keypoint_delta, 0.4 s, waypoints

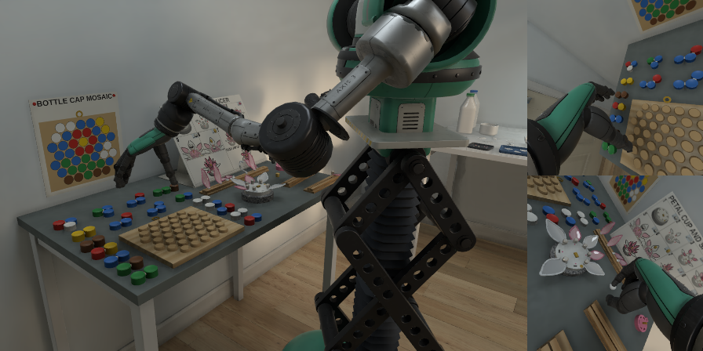R 54 381 1273, -3 100 7, -99 -4 12, 9, tips 15 29 124, 15 64 126, 7 43 74, -10 40 66, -21 39 59. L -269 311 867, 0 100 0, 100 0 0, 96, tips 15 12 123, 21 -106 124, 4 -106 125, -13 -107 122, -28 -104 102. Base. Camera 476, 0 32 95, 100 -1 0

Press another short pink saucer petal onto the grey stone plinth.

R546502548488498522500500498t500500500i499500500m500500500r500500500l500500500 L499500500500500500500499500 B500500500
